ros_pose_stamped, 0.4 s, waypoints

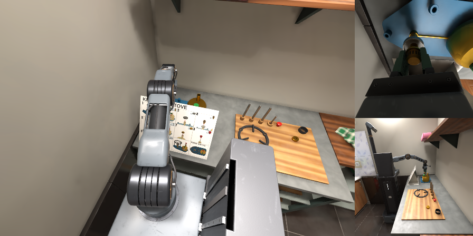R 200 -609 137, 0 0 -100, -97 -24 0, 30. Base. Head -75 52. Camera -41 94 835, 16 -59 -79, -97 -26 0
pose: {position: {x: 0.2000, y: -0.6087, z: 0.1371}, orientation: {x: -0.786, y: 0.618, z: 0.001, w: 0.001}}
gripper: {position: 0.0300}
base: {forward: 0.0000, left: 0.0000, turn_left: 0.000}
head: {pan: -1.308, tilt: 0.909}

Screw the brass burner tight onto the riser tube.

pose: {position: {x: 0.1999, y: -0.6088, z: 0.1370}, orientation: {x: -0.751, y: 0.660, z: 0.001, w: 0.001}}
gripper: {position: 0.0243}
head: {pan: -1.306, tilt: 0.909}
